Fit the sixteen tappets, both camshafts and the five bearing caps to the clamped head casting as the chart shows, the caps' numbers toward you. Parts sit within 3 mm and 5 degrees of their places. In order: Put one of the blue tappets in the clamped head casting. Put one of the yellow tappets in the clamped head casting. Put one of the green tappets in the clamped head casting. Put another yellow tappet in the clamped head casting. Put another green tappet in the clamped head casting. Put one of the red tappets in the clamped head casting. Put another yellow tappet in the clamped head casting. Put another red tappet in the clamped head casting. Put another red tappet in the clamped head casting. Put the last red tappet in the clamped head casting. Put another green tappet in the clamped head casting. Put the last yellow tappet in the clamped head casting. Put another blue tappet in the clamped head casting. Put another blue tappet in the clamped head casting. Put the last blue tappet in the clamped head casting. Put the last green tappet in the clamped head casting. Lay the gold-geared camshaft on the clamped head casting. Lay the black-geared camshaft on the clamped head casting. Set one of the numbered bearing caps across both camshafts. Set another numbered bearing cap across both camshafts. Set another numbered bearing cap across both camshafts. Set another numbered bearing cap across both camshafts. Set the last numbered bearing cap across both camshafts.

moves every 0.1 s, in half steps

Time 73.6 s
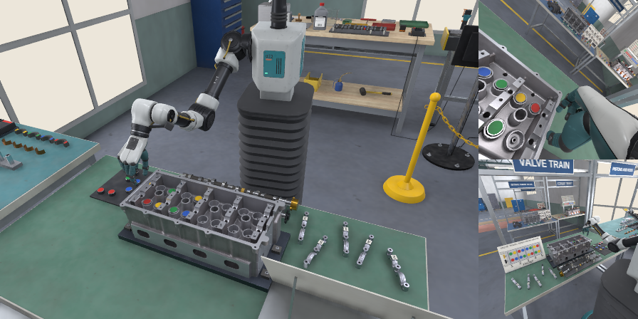C535 R411664469497600501460500408024t515519624i515574625m506543574r490540564l479539558e457652551

R456482604506530510500r500500502
R455490606507532510500r500500502
R456496604508532509500
R456498604508532509500
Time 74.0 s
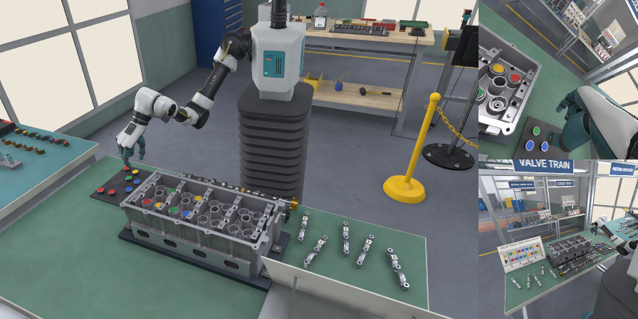C535 R402663491491599506440500420024t515519624i515574625m506543574r490540566l478539560e449658566

R456502604508530509500
R453506605508530509500
R455516601509530507500
R458526598509532507500
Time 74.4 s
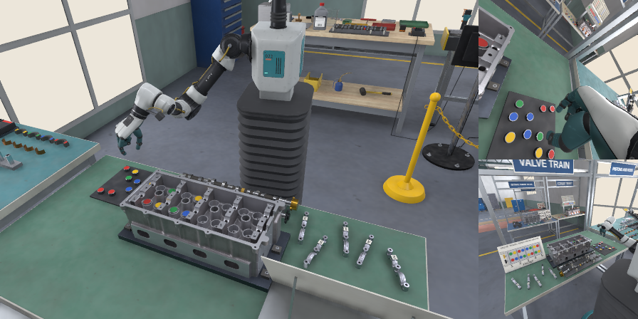C535 R392666513488598514424500435024t515519624i515574625m506543574r490540566l478539560e438657587

R459540592510532507500
R464554583510530507500
R468572570509530505500
R473586557509528505500
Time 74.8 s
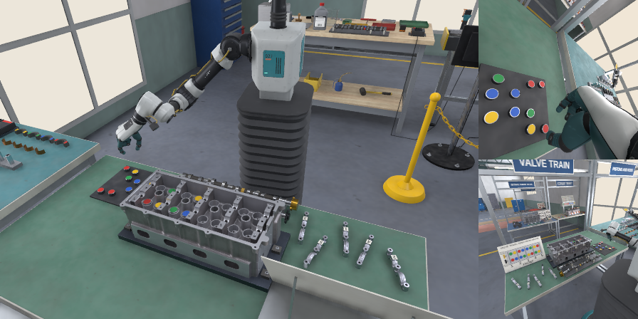C535 R384679530488597523412500453024t515519624i515574625m506543574r490540566l478539560e434654604

R482598541507520504500
R491602524506512502500
R497588512504506501500
R501566504
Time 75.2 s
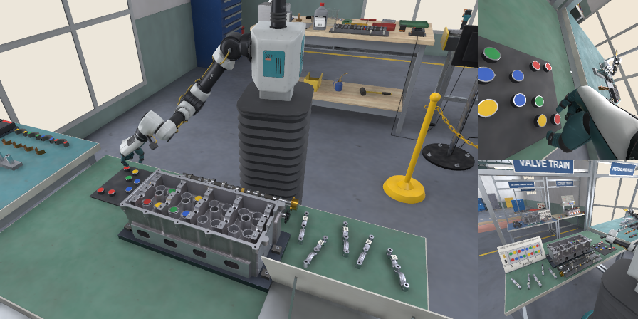C535 R382699535489595528408501461024t515519624i515574625m506543574r490540566l478539560e441661605

R502536501499500502500
hold
hold
hold
R500510500
